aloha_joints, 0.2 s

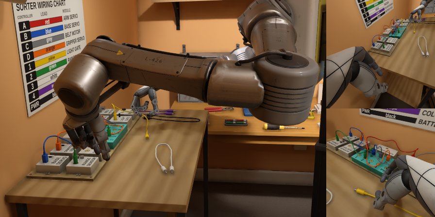R joints 42 36 -55 105 57 -51 38, 596 3 73, -27 37 -89, 81 59 0, 13, tips 16 30 122, 18 71 123, 7 47 80, -11 43 71. L joints -46 68 49 110 114 -73 -24, 299 604 203, -11 -32 -94, -94 34 0, 10, tips 15 -32 134, 16 -70 135, 7 -47 80, -11 -43 71. Torso joints 761. Base. Camera -271 1233 545, 52 -81 -28, -85 -53 -4
[-0.800, 1.180, 0.858, 1.926, 1.994, -1.278, -0.426, 0.10, 0.015, -0.032, 0.134, 0.016, -0.070, 0.135, 0.007, -0.047, 0.080, -0.011, -0.043, 0.071, 0.737, 0.632, -0.958, 1.833, 0.997, -0.891, 0.661, 0.12, 0.016, 0.030, 0.122, 0.018, 0.071, 0.123, 0.007, 0.047, 0.080, -0.011, 0.043, 0.071, 0.761, 0.000, 0.000, 0.000]

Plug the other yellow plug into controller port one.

[-0.800, 1.180, 0.858, 1.926, 1.994, -1.278, -0.426, 0.11, 0.016, -0.032, 0.134, 0.016, -0.070, 0.135, 0.007, -0.047, 0.080, -0.011, -0.044, 0.072, 0.733, 0.621, -0.962, 1.842, 0.973, -0.897, 0.680, 0.12, 0.016, 0.030, 0.122, 0.018, 0.072, 0.123, 0.007, 0.047, 0.081, -0.011, 0.043, 0.071, 0.761, 0.000, 0.000, 0.000]
